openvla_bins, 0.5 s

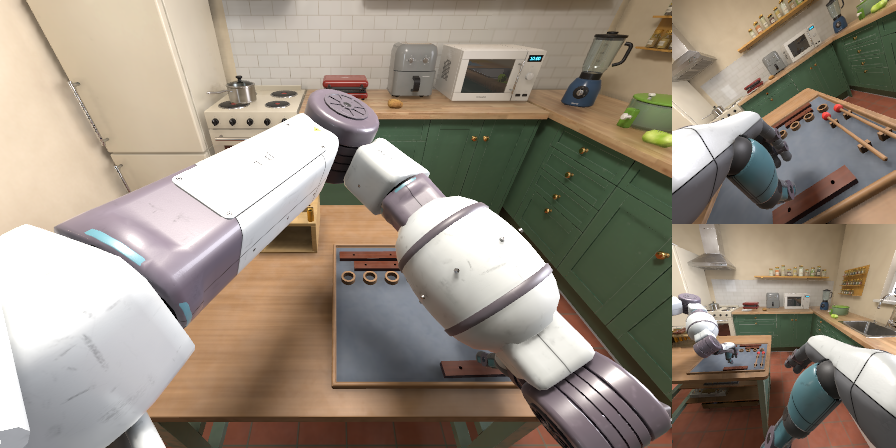R 585 325 -63, -47 47 75, 33 -69 64, 119, tips 21 -13 152, 30 130 154, 6 130 155. L 274 224 515, 1 61 79, -1 79 -61, 31, tips 21 -32 153, 34 -84 155, 9 -84 155. Base. Head 40 38. Camera 1370, 0 -79 -61

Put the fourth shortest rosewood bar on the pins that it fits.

128 128 128 128 128 128 255 128 128 128 128 128 128 128 128 128 137 144 130 129 124 125 67 128 128 128 128 128 128 128 128 128 128 128 128 128 128
